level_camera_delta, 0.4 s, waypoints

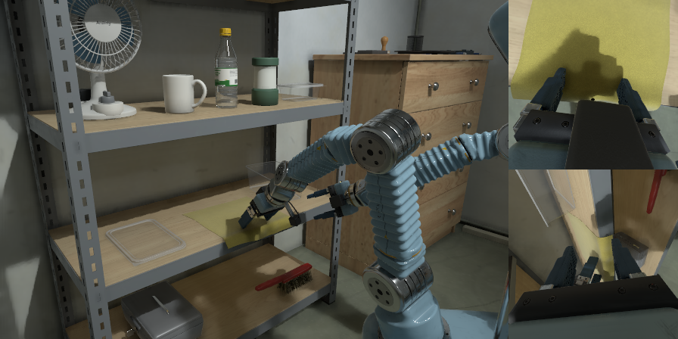R 191 441 1056, -72 46 52, 30 88 -36, 56. L 5 468 1021, -42 76 50, 78 1 63, 84. Camera 942, 0 29 96, 100 0 0

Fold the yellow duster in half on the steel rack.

R500500500 L486474473491527522472
